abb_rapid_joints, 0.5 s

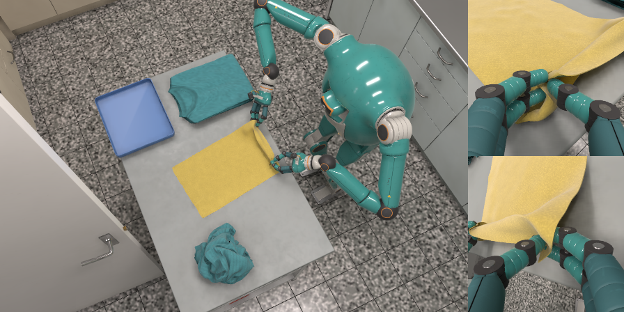R joints 72 83 -80 139 -159 32 19, 433 -128 40, 55 56 -62, 20 -81 -56, 0, tips 0 -8 147, 12 3 147, -12 5 147. L joints 30 50 -36 136 -162 50 -55, 445 76 31, 69 -56 -46, -63 -78 0, 0, tips 0 10 146, 12 -6 147, -12 -7 146. Torso joints 448. Base. Camera 909 681 1794, -16 -37 -92, -91 42 -1
T_ROB_R: MoveAbsJ [72.3,83.2,-79.9,138.6,-158.8,32.3,18.7], vmax, fine, tool0;
T_ROB_R: g_MoveTo 0.0;
T_ROB_R: Set_thumb [0.0,-8.4,146.6];
T_ROB_R: Set_index [11.5,3.4,146.6];
T_ROB_R: Set_middle [-11.5,4.7,147.2];
T_ROB_L: MoveAbsJ [29.7,50.5,-35.9,136.2,-162.4,50.2,-55.2], vmax, fine, tool0;
T_ROB_L: g_MoveTo 0.0;
T_ROB_L: Set_thumb [0.0,9.7,146.3];
T_ROB_L: Set_index [11.5,-5.8,146.6];
T_ROB_L: Set_middle [-11.5,-6.5,146.2];
Set_torso [447.5];
Set_base [0.0,0.0,0.0];

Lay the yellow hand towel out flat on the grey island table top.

T_ROB_R: MoveAbsJ [68.4,85.3,-75.5,140.2,-157.4,32.3,16.6], vmax, fine, tool0;
T_ROB_R: g_MoveTo 18.5;
T_ROB_R: Set_thumb [0.0,-17.4,145.4];
T_ROB_R: Set_index [11.5,15.9,146.3];
T_ROB_R: Set_middle [-11.5,16.0,146.2];
T_ROB_L: MoveAbsJ [25.7,48.3,-31.6,138.2,-161.0,52.2,-59.6], vmax, fine, tool0;
T_ROB_L: g_MoveTo 22.7;
T_ROB_L: Set_thumb [0.0,18.8,145.4];
T_ROB_L: Set_index [11.5,-18.4,146.5];
T_ROB_L: Set_middle [-11.5,-18.2,146.4];
Set_base [-0.1,0.0,0.0];
